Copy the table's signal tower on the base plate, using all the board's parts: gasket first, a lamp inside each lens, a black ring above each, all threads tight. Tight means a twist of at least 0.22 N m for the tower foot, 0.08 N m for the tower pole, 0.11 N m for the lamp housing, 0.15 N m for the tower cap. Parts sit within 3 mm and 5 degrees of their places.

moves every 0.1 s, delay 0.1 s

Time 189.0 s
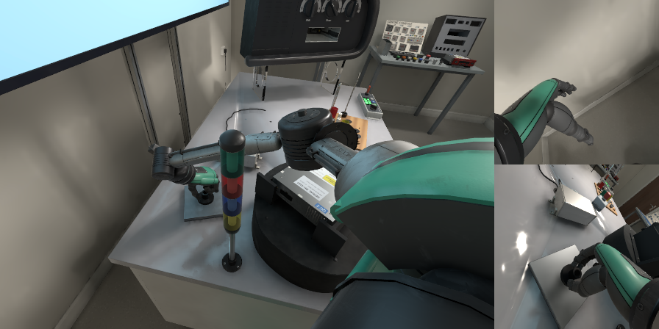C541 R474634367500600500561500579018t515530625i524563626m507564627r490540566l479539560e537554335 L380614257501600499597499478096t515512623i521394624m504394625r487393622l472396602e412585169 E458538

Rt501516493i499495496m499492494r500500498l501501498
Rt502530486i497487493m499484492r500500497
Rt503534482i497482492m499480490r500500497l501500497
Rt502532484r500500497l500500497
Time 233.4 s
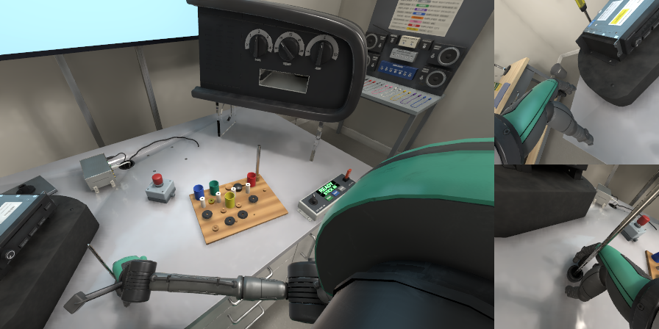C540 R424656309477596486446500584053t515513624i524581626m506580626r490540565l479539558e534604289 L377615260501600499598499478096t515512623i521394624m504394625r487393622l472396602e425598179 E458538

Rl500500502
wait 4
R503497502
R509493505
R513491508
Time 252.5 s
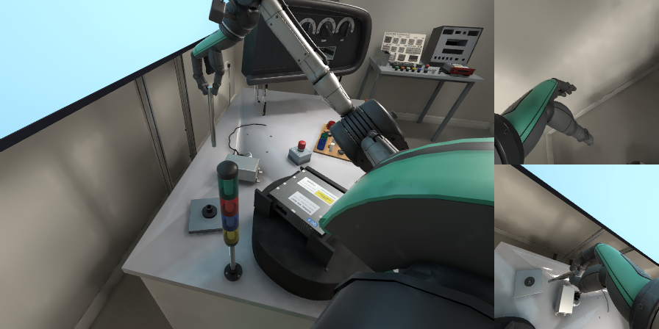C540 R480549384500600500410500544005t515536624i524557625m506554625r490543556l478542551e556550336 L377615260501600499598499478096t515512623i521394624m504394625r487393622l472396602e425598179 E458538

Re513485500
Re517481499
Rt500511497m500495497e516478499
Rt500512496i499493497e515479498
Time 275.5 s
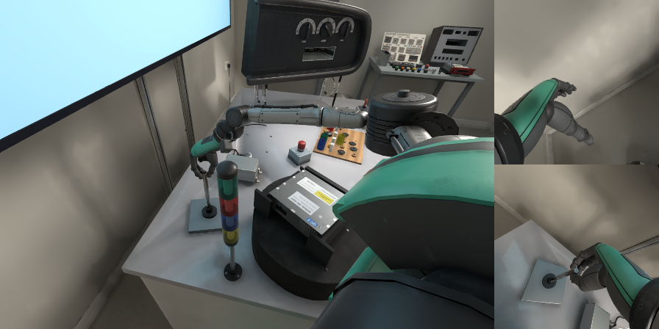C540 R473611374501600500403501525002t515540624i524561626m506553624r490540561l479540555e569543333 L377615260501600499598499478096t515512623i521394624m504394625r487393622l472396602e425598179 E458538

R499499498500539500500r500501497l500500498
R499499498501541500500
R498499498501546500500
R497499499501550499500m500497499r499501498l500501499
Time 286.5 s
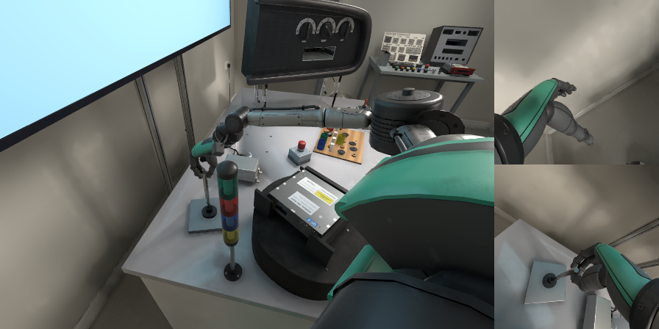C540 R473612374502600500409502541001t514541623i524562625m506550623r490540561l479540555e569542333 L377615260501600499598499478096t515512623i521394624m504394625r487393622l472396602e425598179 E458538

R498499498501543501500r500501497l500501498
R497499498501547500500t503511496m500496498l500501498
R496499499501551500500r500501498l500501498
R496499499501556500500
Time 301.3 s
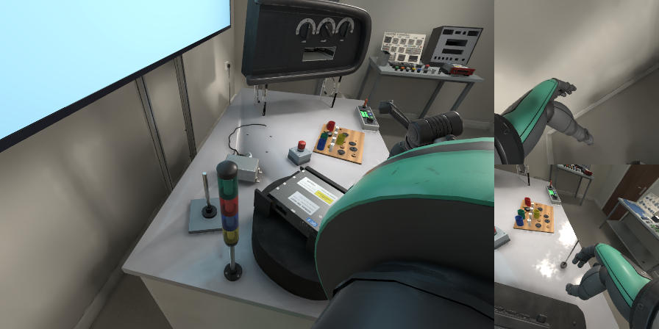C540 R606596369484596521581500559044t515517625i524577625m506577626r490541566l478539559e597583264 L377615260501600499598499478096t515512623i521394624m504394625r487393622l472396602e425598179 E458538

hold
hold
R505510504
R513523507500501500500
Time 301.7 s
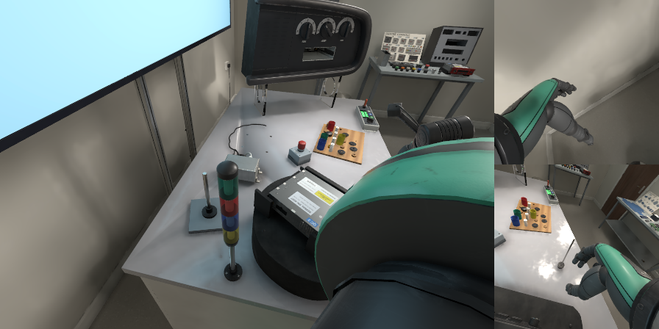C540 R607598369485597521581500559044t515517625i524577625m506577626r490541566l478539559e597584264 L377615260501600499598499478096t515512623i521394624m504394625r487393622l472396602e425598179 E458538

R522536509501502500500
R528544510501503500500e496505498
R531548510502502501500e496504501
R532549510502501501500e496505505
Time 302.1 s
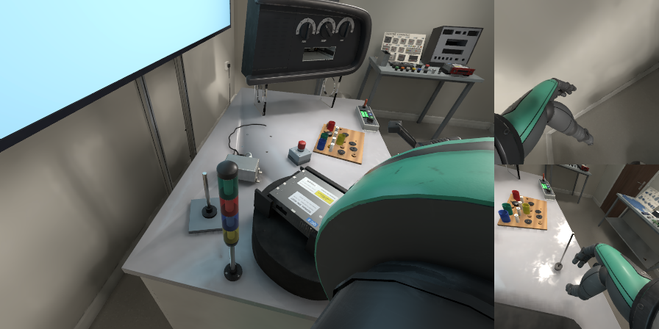C540 R618614373484596522582500557044t515517625i524577625m506577626r490541566l478539559e595585264 L377615260501600499598499478096t515512623i521394624m504394625r487393622l472396602e425598179 E458538

R530550512e495505510
R527550516502500500500e496504517
R520548522502499501500
R513544525502498501500
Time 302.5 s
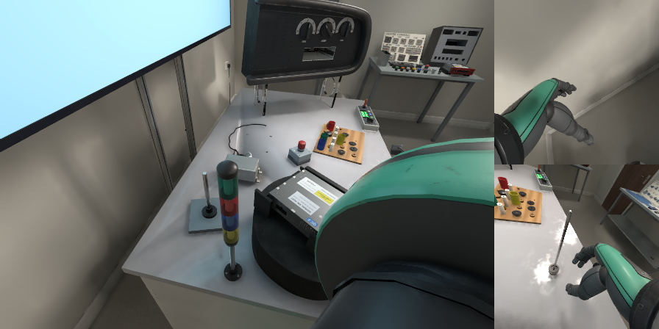C540 R628634379482596524582501557044t515517625i524577625m506577626r490541566l478539559e594587271 L377615260501600499598499478096t515512623i521394624m504394625r487393622l472396602e425598179 E458538

R505535522502498500500
R500524516
R498512508
hold
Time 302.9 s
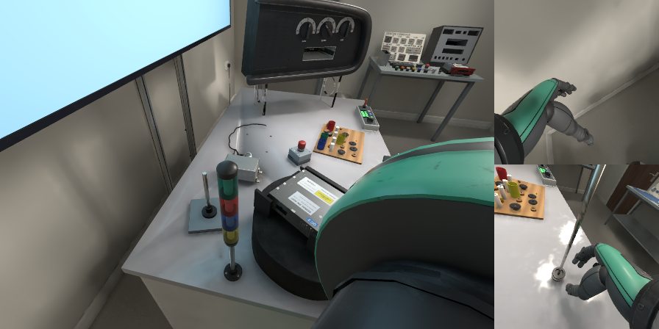C540 R629645386481595525581500559044t515517625i524577625m506577626r490541566l478539559e591587279 L377615260501600499598499478096t515512623i521394624m504394625r487393622l472396602e425598179 E458538

hold
hold
hold
R495505508
R489511515
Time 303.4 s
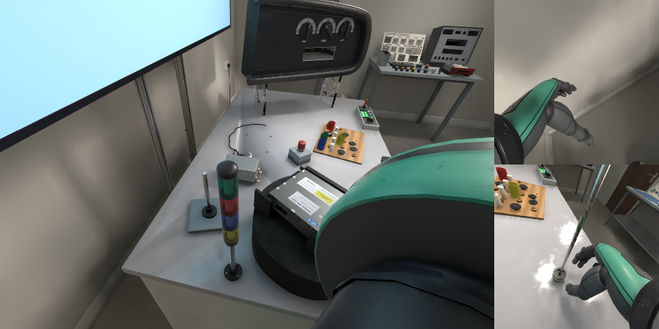C540 R629645386482595525581500558044t515517625i524577625m506577626r490541566l478539559e591588280 L377615260501600499598499478096t515512623i521394624m504394625r487393622l472396602e425598179 E458538

R487518517
R490521513
R495519507
R498514502
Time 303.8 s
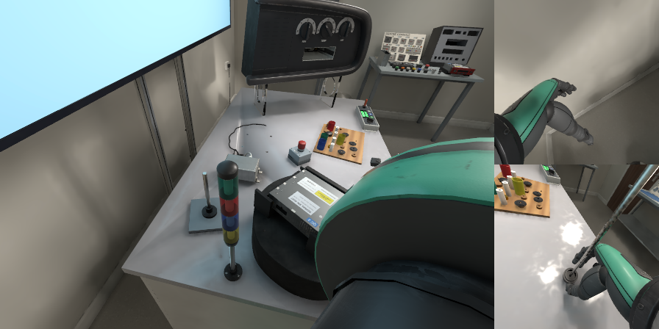C540 R625653392482595525581500559044t515517625i524577625m506577626r490541566l478539559e587589287 L377615260501600499598499478096t515512623i521394624m504394625r487393622l472396602e425598179 E458538

R500507499
hold
R500500500
Rt500505500i500497500m500496500
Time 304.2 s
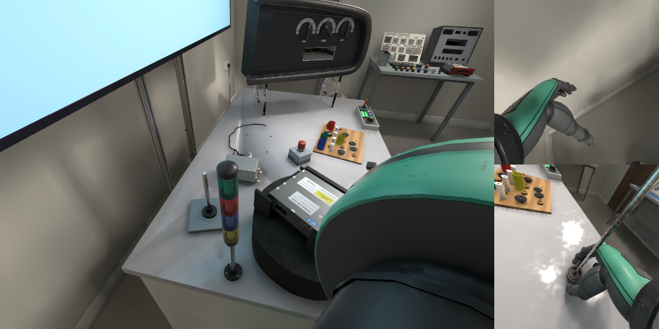C540 R625656392482595525581500558044t515517625i524577625m506577626r490541566l478539559e586589288 L377615260501600499598499478096t515512623i521394624m504394625r487393622l472396602e425598179 E458538

Rt500507500i500491500m500491500
Ri500489500m500494500
Rt500506500i500494500m500494500
Rt500503499i500500499m500498499
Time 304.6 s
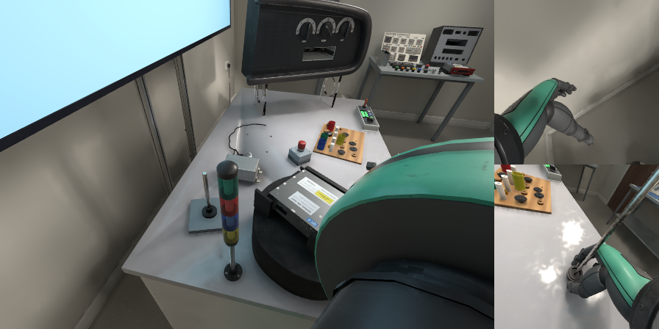C540 R625656392482595525581500558032t515522625i524569626m506570626r490541566l478539559e586589288 L377615260501600499598499478096t515512623i521394624m504394625r487393622l472396602e425598179 E458538

Rt501509498i499498499m500496498r500500499l501500499
Rt501514496i499495498m500494497r500500497l501500497
Rt501515496i499493498m500493497
Ri499493499m500492498r500500497l501500497
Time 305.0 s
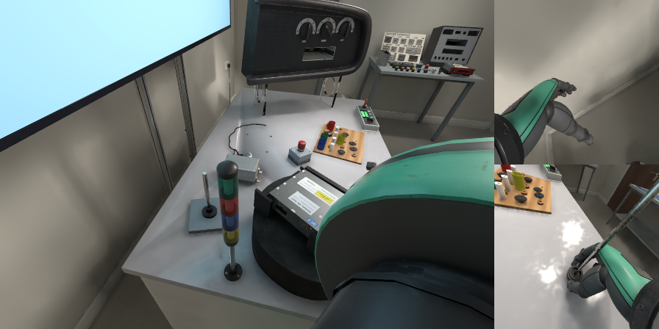C540 R625656392482595525581500558030t515524624i524569625m506570625r490541564l479539557e586589288 L377615260501600499598499478096t515512623i521394624m504394625r487393622l472396602e425598179 E458538

Rm500492498r500500497
Rl500500498
Rr500500497l500500498
hold
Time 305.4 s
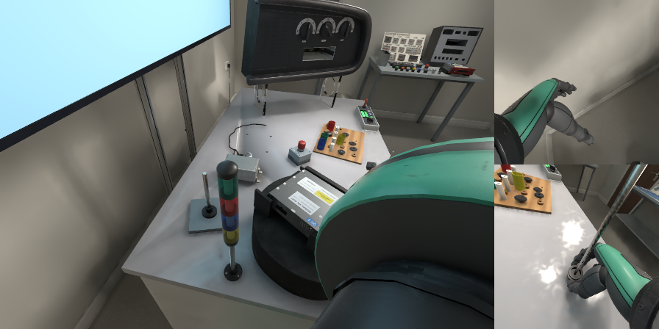C540 R625656392482595525581500558029t515525624i524569625m506569625r490540560l479539554e586589288 L377615260501600499598499478096t515512623i521394624m504394625r487393622l472396602e425598179 E458538

R500498500i499493498r500501497l500501498
R498492502
R494485505500499500500
R481480513500494500500r499501499l500501499
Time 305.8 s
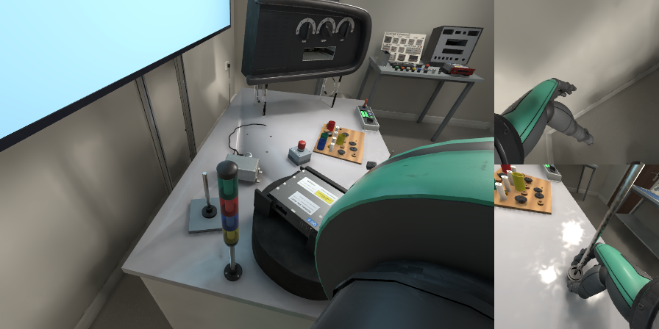C540 R625655393482595525581500558029t515524624i524568625m506569625r491541558l479540552e586589287 L377615260501600499598499478096t515512623i521394624m504394625r487393622l472396602e425598179 E458538

R467476521500488500500
R454473527500481500500
R447470529500476500500t502514497r500501499l500501499e506489513
R442470527500473501500e507486515
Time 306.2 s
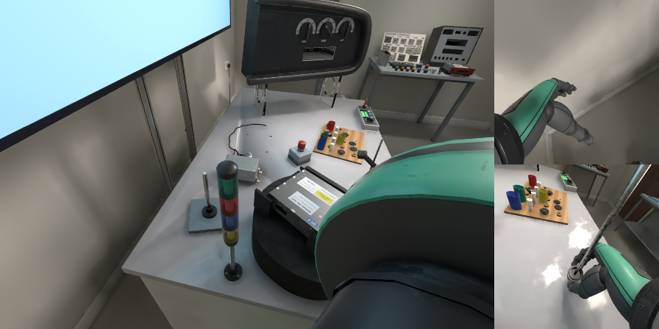C540 R610644401478595521568500573029t515524624i524568625m506569625r490542557l478541551e588586291 L377615260501600499598499478096t515512623i521394624m504394625r487393622l472396602e425598179 E458538

R440469523500471501500e505486517
R439469518500468501500
R437469514500465501500
R436471509500463501500
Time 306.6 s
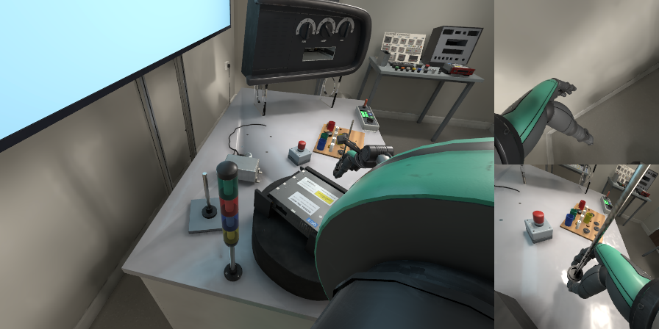C540 R585632410471595510533500595029t515524624i524568625m506569625r490543556l478542551e589581298 L377615260501600499598499478096t515512623i521394624m504394625r487393622l472396602e425598179 E458538

R436472505500461501500
R438473499500460501500
R440474495500460501500
R441477491500460501500
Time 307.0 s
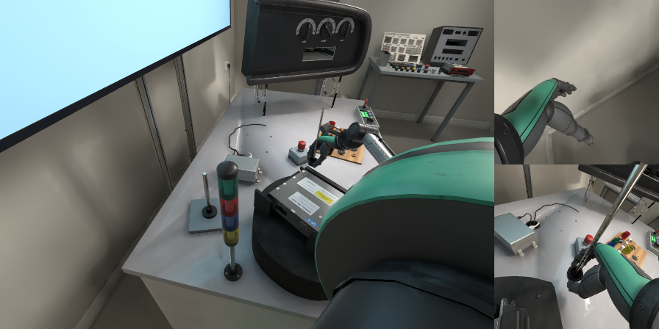C540 R559621410471595494479500598029t515524624i524568625m506569625r490543556l478542551e586576307 L377615260501600499598499478096t515512623i521394624m504394625r487393622l472396602e425598179 E458538

R441478488500460501500
R440480484500460501500
R439480481499460501500
R437482478499460502500
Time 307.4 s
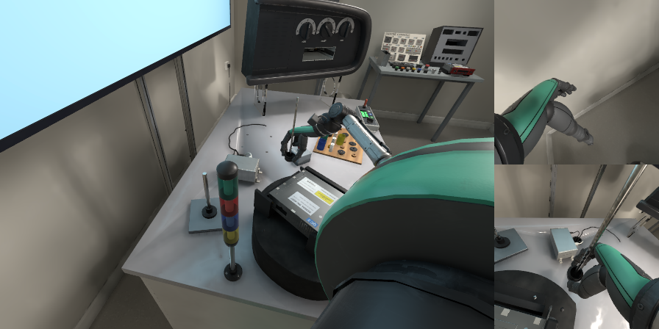C540 R536613404479595479430500572029t515524624i524568625m506569625r490543556l478542551e577572317 L377615260501600499598499478096t515512623i521394624m504394625r487393622l472396602e425598179 E458538

R435483476499461502500
R433485475500463501500
R433485475500465501500
R432487475499467501500
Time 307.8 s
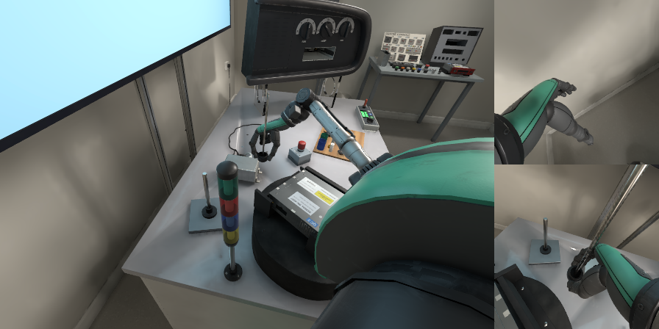C540 R514608395490595471405500532029t515524624i524568625m506569625r490543556l478542551e566571325 L377615260501600499598499478096t515512623i521394624m504394625r487393622l472396602e425598179 E458538

R431488477499469500500
R431490480500471500500
R434492482500473501500
R447495485500480501500
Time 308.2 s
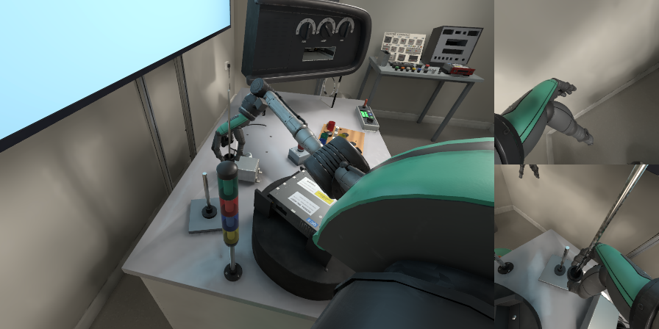C540 R483603385505595469401500483029t515524624i524568625m506569625r490543556l478542551e535563333 L377615260501600499598499478096t515512623i521394624m504394625r487393622l472396602e425598179 E458538

R463496489501489500500
R482498495
R494499498t500514497
hold
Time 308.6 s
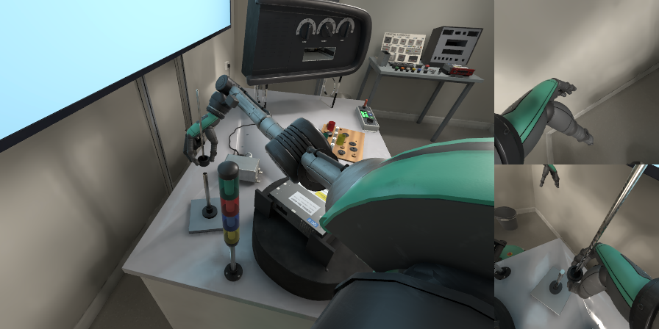C540 R470602381510595471405500469029t515524624i524568625m506569625r490543556l478542551e526559333 L377615260501600499598499478096t515512623i521394624m504394625r487393622l472396602e425598179 E458538

hold
hold
Re503497503
Re507494504
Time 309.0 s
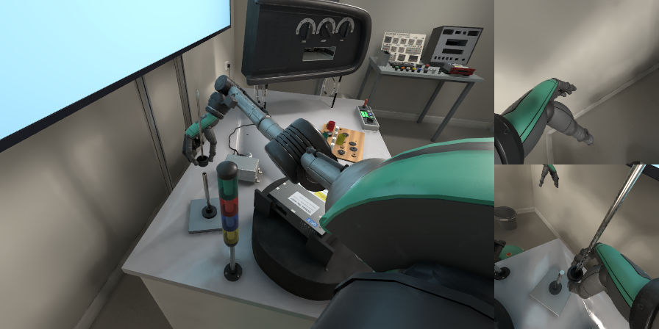C540 R470602381509595471405500469029t514524624i524568625m506569625r490543556l478542551e527559333 L377615260501600499598499478096t515512623i521394624m504394625r487393622l472396602e425598179 E458538

Re508492505
Re507491505
Re506490505
Re506490505
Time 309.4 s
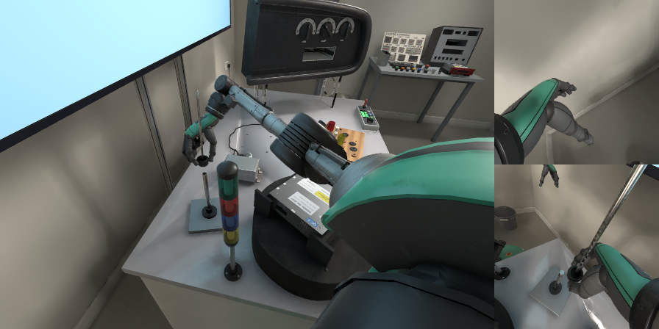C540 R470602381510595471405500469029t514524624i524568625m506569625r490543556l478542551e529555335 L377615260501600499598499478096t515512623i521394624m504394625r487393622l472396602e425598179 E458538

hold
Re504491504
Re504490504
Re504489504
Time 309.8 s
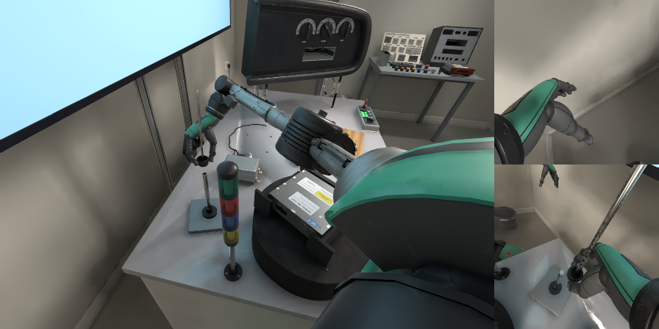C540 R470602381510595471405500469029t514524624i524568625m506569625r490543556l478542551e531551336 L377615260501600499598499478096t515512623i521394624m504394625r487393622l472396602e425598179 E458538

Re502490504
Rt502515497e500489503
R501499501e499492503
hold
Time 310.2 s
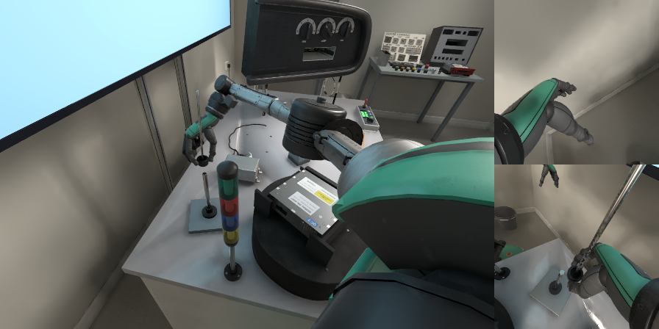C540 R470602381510595471405500469029t514524624i524568625m506569625r490543556l478542551e532548337 L377615260501600499598499478096t515512623i521394624m504394625r487393622l472396602e425598179 E458538

hold
hold
R500500499
hold
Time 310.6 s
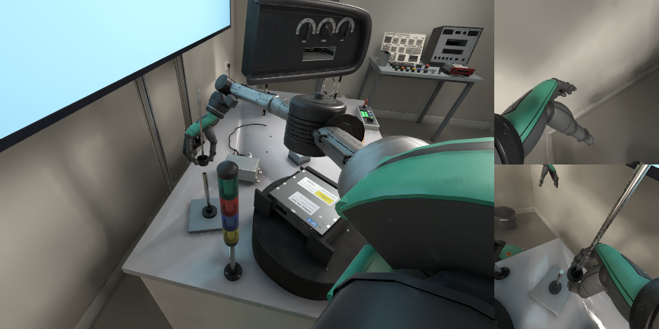C540 R470602381509595471405500469029t514524624i524568625m506569625r490543556l478542551e532547337 L377615260501600499598499478096t515512623i521394624m504394625r487393622l472396602e425598179 E458538

hold
hold
R502500490499500499500
R504502481498500498500
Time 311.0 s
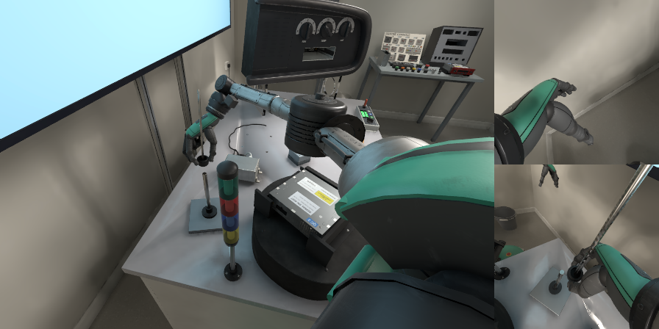C540 R470602380510595470405500469029t514524624i524568625m506569625r490543556l478542551e534547337 L377615260501600499598499478096t515512623i521394624m504394625r487393622l472396602e425598179 E458538

R505505481497500496500
R503507487496500495500
R501508494
R500507498
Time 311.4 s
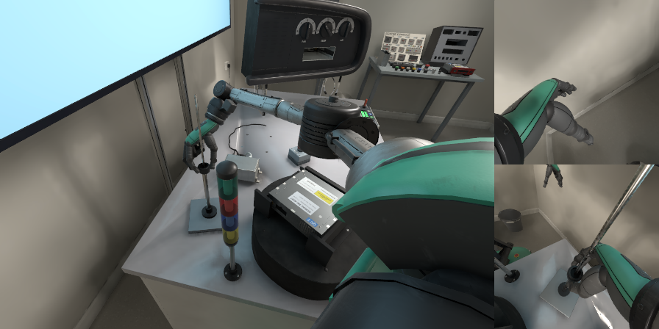C540 R472605374515593466405504469029t514524624i524568625m506569625r490543556l478542551e538549337 L377615260501600499598499478096t515512623i521394624m504394625r487393622l472396602e425598179 E458538

R500506500499500500500
R500505500
R501504499
hold
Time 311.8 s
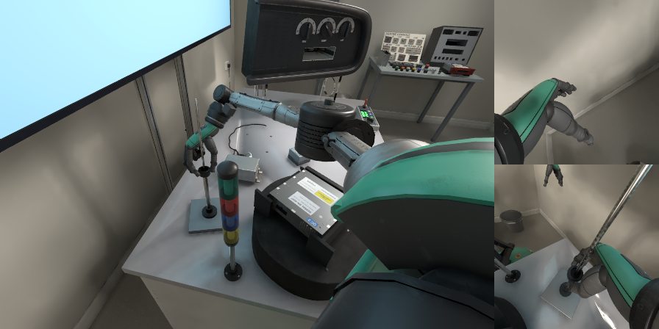C540 R472607374515593466405504469029t514524624i524568625m506569625r490543556l478542551e537550337 L377615260501600499598499478096t515512623i521394624m504394625r487393622l472396602e425598179 E458538

hold
hold
R500500500
R500501500
hold
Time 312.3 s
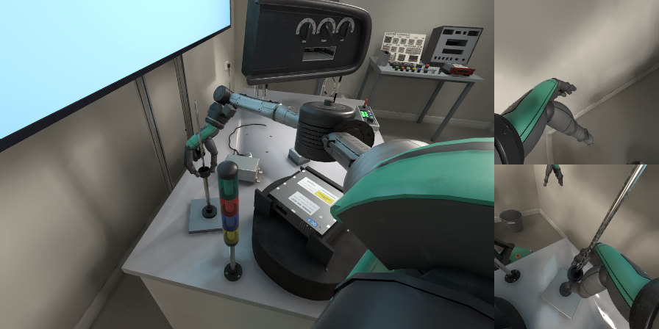C540 R472607374515593466405504469029t514524624i524568625m506569625r490543556l478542551e537550337 L377615260501600499598499478096t515512623i521394624m504394625r487393622l472396602e425598179 E458538

hold
R502501500501519500500t503514497
R504502500501538499500e564496498
R506501499500548500500e572492493
R506501498500549500500e562488489
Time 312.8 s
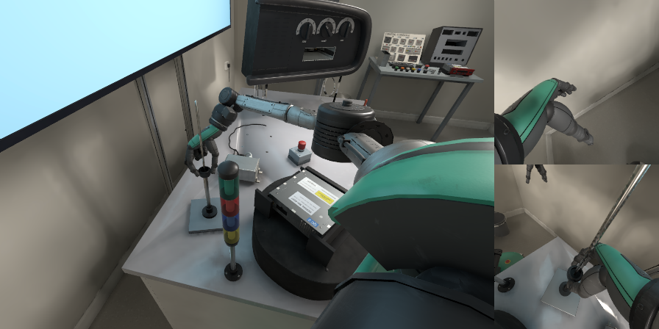C540 R472607374504593464400505501029t515524625i524568625m506568625r490543556l478542551e556548336 L377615260501600499598499478096t515512623i521394624m504394625r487393622l472396602e425598179 E458538

R505501498500548500500e552486487
R504501497500544500500e539486488
R504501496500539501500
R504502496500536501500
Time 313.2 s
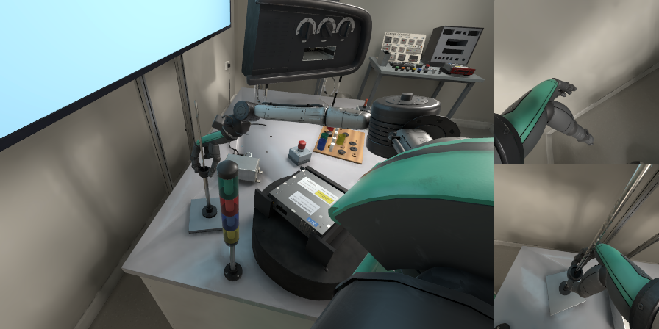C540 R472607374482593469420505560029t515525624i524569625m506570625r490543556l478542551e572543332 L377615260501600499598499478096t515512623i521394624m504394625r487393622l472396602e425598179 E458538

R503502495499536500500
R503502495499536499500
R502502495500536499500t500511497i499491498e502508498
R502502495500538500500e497517499
